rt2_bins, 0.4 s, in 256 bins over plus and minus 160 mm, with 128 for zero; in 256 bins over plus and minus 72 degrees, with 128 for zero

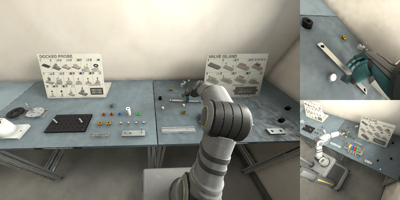R 558 -111 26, 0 0 -100, 100 -7 0, 31, tips 13 18 105, 18 61 106, 3 61 106. Base. Camera 22 156 551, 72 -2 -69, -3 -100 0

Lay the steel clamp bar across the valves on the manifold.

0 133 129 125 128 128 126 160 128 128 128 128 128 128 128 128 128 128 128 128
